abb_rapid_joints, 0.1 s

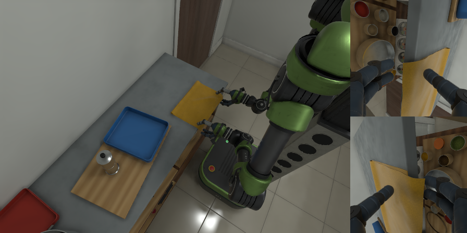R joints -78 -33 100 -96 -80 -67, 326 -96 5, 79 0 -62, -62 0 -79, 45, tips 0 -32 145, 12 30 147, -12 31 147. L joints -78 -40 102 -98 -80 -61, 314 153 2, 79 0 -62, 62 0 79, 45, tips 0 32 145, 12 -30 147, -12 -30 147. Torso joints 606. Base. Camera 184 694 978, 26 -45 -85, -84 -55 4
T_ROB_R: MoveAbsJ [-78.0,-33.0,100.4,-96.4,-79.9,-66.8], vmax, fine, tool0;
T_ROB_R: g_MoveTo 45.3;
T_ROB_R: Set_thumb [0.0,-31.7,145.3];
T_ROB_R: Set_index [11.5,30.5,146.7];
T_ROB_R: Set_middle [-11.5,30.9,146.5];
T_ROB_L: MoveAbsJ [-77.9,-40.5,102.5,-97.6,-80.1,-61.2], vmax, fine, tool0;
T_ROB_L: g_MoveTo 45.0;
T_ROB_L: Set_thumb [0.0,31.7,145.4];
T_ROB_L: Set_index [11.5,-30.4,146.8];
T_ROB_L: Set_middle [-11.5,-30.5,147.1];
Set_torso [606.4];
Set_base [0.0,0.0,0.0];

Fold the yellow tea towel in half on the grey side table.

T_ROB_R: g_MoveTo 44.8;
T_ROB_R: Set_thumb [0.0,-31.7,145.6];
T_ROB_R: Set_index [11.5,30.5,146.9];
T_ROB_R: Set_middle [-11.5,30.8,146.7];
T_ROB_L: MoveAbsJ [-75.4,-40.3,102.5,-98.7,-77.9,-61.1], vmax, fine, tool0;
T_ROB_L: Set_thumb [0.0,31.3,145.7];
T_ROB_L: Set_index [11.5,-30.4,146.1];
T_ROB_L: Set_middle [-11.5,-30.4,147.1];
Set_base [0.0,-0.1,0.0];
